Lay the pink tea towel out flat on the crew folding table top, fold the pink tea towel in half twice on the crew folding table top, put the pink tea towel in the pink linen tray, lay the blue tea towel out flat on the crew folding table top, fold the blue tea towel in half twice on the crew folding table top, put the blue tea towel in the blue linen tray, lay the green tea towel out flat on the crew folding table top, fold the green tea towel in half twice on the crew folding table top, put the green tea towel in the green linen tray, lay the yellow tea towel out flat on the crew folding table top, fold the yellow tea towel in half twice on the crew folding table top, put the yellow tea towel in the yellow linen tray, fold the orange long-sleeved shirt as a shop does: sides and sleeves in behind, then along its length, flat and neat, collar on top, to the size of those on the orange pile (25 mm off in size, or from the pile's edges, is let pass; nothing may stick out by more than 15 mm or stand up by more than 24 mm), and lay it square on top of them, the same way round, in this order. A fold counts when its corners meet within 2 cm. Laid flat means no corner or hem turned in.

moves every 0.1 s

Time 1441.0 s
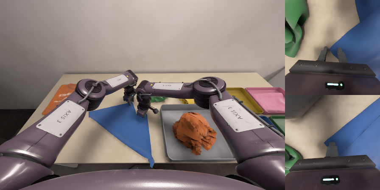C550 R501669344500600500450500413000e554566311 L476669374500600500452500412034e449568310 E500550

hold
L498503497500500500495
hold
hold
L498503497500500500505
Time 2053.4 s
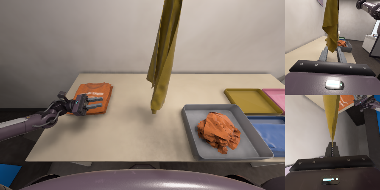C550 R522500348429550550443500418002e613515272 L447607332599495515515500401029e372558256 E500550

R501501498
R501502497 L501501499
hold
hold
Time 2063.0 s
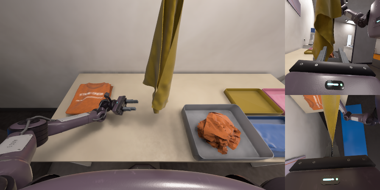C550 R518493337414550501499500400002e603506277 L492615332592466479477500403041e400590283 E500550

hold
L500501499500500500495
hold
hold
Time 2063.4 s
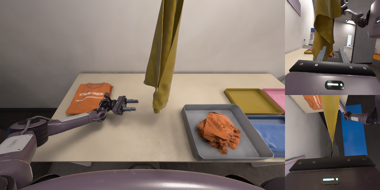C550 R518493337414550501499500400002e603506277 L492615332592466479477500403041e400591283 E500550

L500500499500500500505
hold
hold
hold
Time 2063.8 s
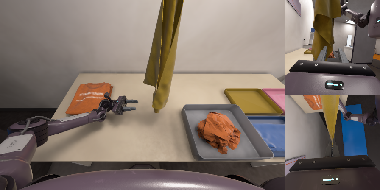C550 R518493337414550501499500400002e603506277 L492615332592466479477500403036e400590283 E500550

hold
R499502498
R498502498
hold
hold
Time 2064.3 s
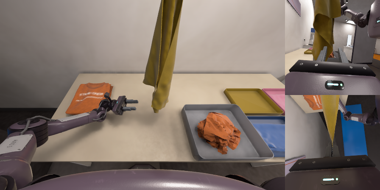C550 R518493337414550501499500400002e603507277 L492615332592466479477500403036e400590283 E500550

hold
hold
hold
L501500497500500500503
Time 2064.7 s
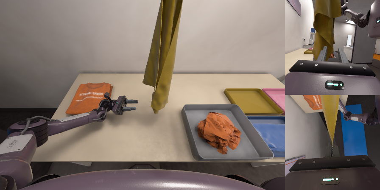C550 R518493337414550501499500400002e603507277 L492615332592466479477500403036e400590283 E500550

L503499495500500500492
L508497493
L513495491500500500484
L516494490e502492509
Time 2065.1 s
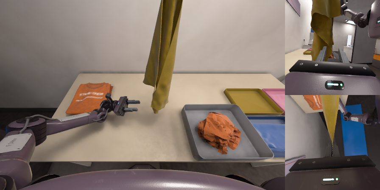C550 R518493337414550501499500400002e603507277 L496614330592466479477500403039e399589284 E500550

L516494490500500500478
L515493491
L514494492
L513495493
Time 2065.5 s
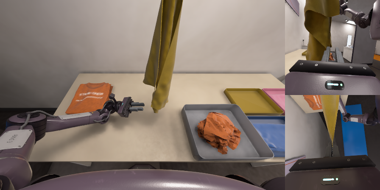C550 R518493337414550501499500400002e603506277 L502611326592466479477499403017e400585287 E500550

L512496494
L510497495
L509497496
L507498497
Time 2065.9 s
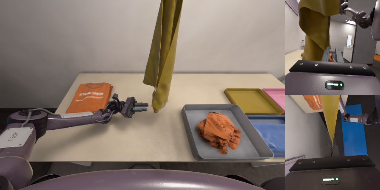C550 R518493337414550501499500400002e603506277 L507609325592466479477499403017e401584288 E500550

L504499498
hold
hold
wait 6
L501501499
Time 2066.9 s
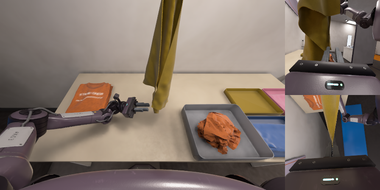C550 R518493337414550501499500400002e603506277 L508608324592466479477499403017e401584289 E500550

L503501500
L505501500
L506501499
L507500498
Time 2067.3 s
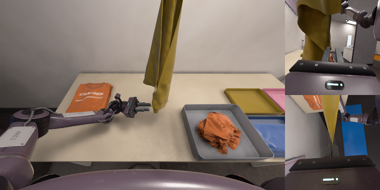C550 R518493337414550501499500400002e603506277 L510609325592466479477500403017e402584289 E500550

L507499498
L507498497
L506498497
L505498498
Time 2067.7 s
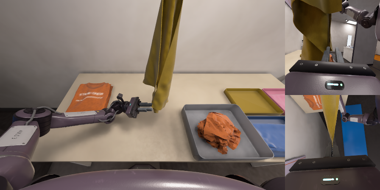C550 R518493337414550501499500400002e603506277 L513608324592466479477499403017e403584290 E500550

L504499498
hold
hold
hold
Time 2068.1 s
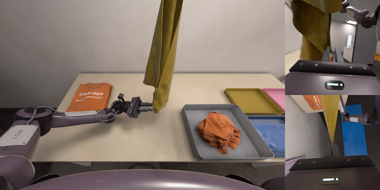C550 R518493337414550501499500400002e603506277 L514607324592466479477499403017e404584291 E500550

hold
hold
hold
hold
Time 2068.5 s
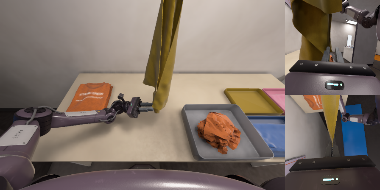C550 R518493337414550501499500400002e603506277 L514607324592466479477499403017e404584291 E500550

hold
hold
hold
L500501499500500500503
L501500499500500500503
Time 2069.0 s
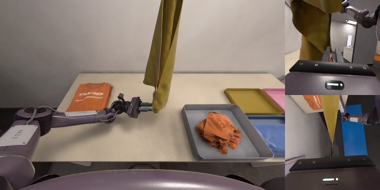C550 R518493337414550501499500400002e603506277 L514607324592466479477499403017e404584291 E500550

L501500499500500500483
L501499498
L501499498
hold
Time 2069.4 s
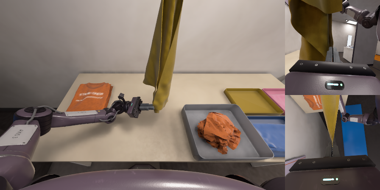C550 R518493337414550501499500400002e603506277 L515607324592466479477499403002e404583291 E500550

L500500499
hold
hold
hold
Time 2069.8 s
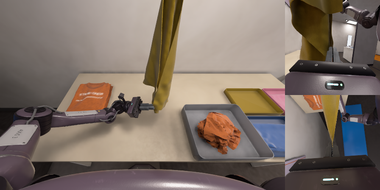C550 R518493337414550501499500400002e603506277 L515607324592466479477499403002e404583291 E500550

hold
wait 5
R501503497 L496500499501499501500
R504505497 L491500499501499502500
R510510496 L483499499501499505500
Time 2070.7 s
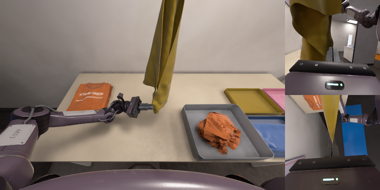C550 R519494337414550501499500400002e604507277 L513607324592468480478500402002e402582291 E500550

R515515495500499499500 L475499500501499508500e479473497
R518518494 L471498500501498509500e477468495
R519519494500500499500 L469497499501498509500
R519519494500500499500 L469496499501498510500
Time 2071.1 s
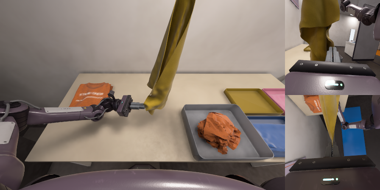C550 R526501336414551501499500400002e610512274 L501606324596480482481498402002e392570287 E500550

R518519495e509504489 L469495499501498510500
R518519495500500499500e509502487 L469495500502498510500
R518519494500500499500 L469496500502499510500e480477478
R517522494500500499500 L471493500501499509500e480484473
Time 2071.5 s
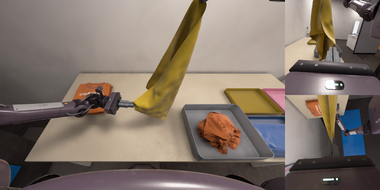C550 R534507335415552501499500400002e615515268 L489603325599494485485498401002e382557279 E500550

R517526495500499498500 L472490500501498509500e482484472
R516528496 L473486500501498509500e485483472
R516528496500500499500 L474485500501499509500e487486474
R516529495 L475484500501499509500
